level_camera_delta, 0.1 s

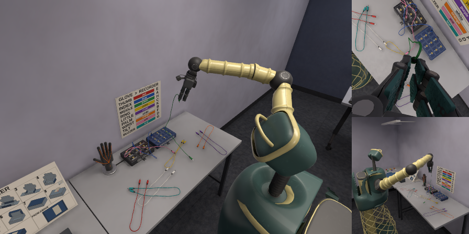R 62 650 1148, -28 96 2, 11 1 99, 11. Base. Camera 1152, 2 58 82, 100 -3 0

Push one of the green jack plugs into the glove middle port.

R460535508500502501489 B500500500
